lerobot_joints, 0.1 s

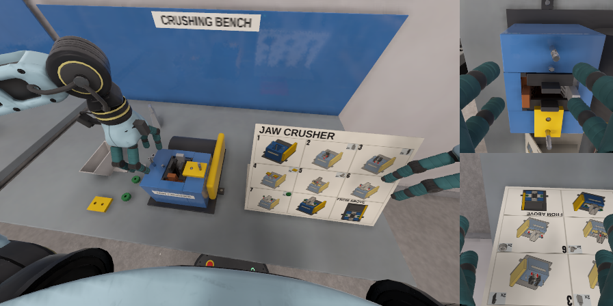R joints 88 100 -56 131 113 -114 -53, 284 -368 271, 0 0 -100, 0 100 0, 112, tips 19 -66 131, 19 66 131, -19 66 131, -19 -66 131. L joints -39 110 57 132 -68 92 55, 343 247 223, 0 2 -100, 100 -4 0, 61, tips 18 39 131, 19 -39 131, -19 -38 131, -19 38 131. Torso joints 635. Camera 126 6 547, 60 5 -79, 9 -100 0
{"right_j1.pos": 88.5, "right_j2.pos": 99.8, "right_j3.pos": -55.8, "right_j4.pos": 131.4, "right_j5.pos": 113.1, "right_j6.pos": -113.8, "right_j7.pos": -53.4, "right_grip.pos": 100, "right_thumb_x.pos": 18.6, "right_thumb_y.pos": -65.9, "right_thumb_z.pos": 131.1, "right_index_x.pos": 18.6, "right_index_y.pos": 65.7, "right_index_z.pos": 131.2, "right_middle_x.pos": -18.6, "right_middle_y.pos": 65.7, "right_middle_z.pos": 131.2, "right_ring_x.pos": -18.6, "right_ring_y.pos": -65.7, "right_ring_z.pos": 131.2, "left_j1.pos": -38.7, "left_j2.pos": 110.2, "left_j3.pos": 57.1, "left_j4.pos": 131.8, "left_j5.pos": -68.0, "left_j6.pos": 92.3, "left_j7.pos": 55.0, "left_grip.pos": 55, "left_thumb_x.pos": 18.5, "left_thumb_y.pos": 38.5, "left_thumb_z.pos": 130.5, "left_index_x.pos": 18.6, "left_index_y.pos": -39.0, "left_index_z.pos": 130.7, "left_middle_x.pos": -18.6, "left_middle_y.pos": -38.4, "left_middle_z.pos": 130.5, "left_ring_x.pos": -18.6, "left_ring_y.pos": 38.3, "left_ring_z.pos": 130.8, "t1.pos": 634.8}

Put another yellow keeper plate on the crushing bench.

{"right_j1.pos": 88.4, "right_j2.pos": 100.1, "right_j3.pos": -56.1, "right_j4.pos": 131.6, "right_j5.pos": 113.0, "right_j6.pos": -113.5, "right_j7.pos": -53.6, "right_grip.pos": 100, "right_thumb_x.pos": 18.6, "right_thumb_y.pos": -65.8, "right_thumb_z.pos": 131.2, "right_index_x.pos": 18.6, "right_index_y.pos": 65.7, "right_index_z.pos": 131.2, "right_middle_x.pos": -18.6, "right_middle_y.pos": 65.7, "right_middle_z.pos": 131.2, "right_ring_x.pos": -18.6, "right_ring_y.pos": -65.7, "right_ring_z.pos": 131.2, "left_j1.pos": -41.9, "left_j2.pos": 122.9, "left_j3.pos": 60.6, "left_j4.pos": 129.6, "left_j5.pos": -63.4, "left_j6.pos": 84.6, "left_j7.pos": 62.4, "left_grip.pos": 55, "left_thumb_x.pos": 18.5, "left_thumb_y.pos": 38.7, "left_thumb_z.pos": 130.5, "left_index_x.pos": 18.6, "left_index_y.pos": -38.7, "left_index_z.pos": 130.7, "left_middle_x.pos": -18.6, "left_middle_y.pos": -38.7, "left_middle_z.pos": 130.6, "left_ring_x.pos": -18.6, "left_ring_y.pos": 38.7, "left_ring_z.pos": 130.8, "t1.pos": 636.0}
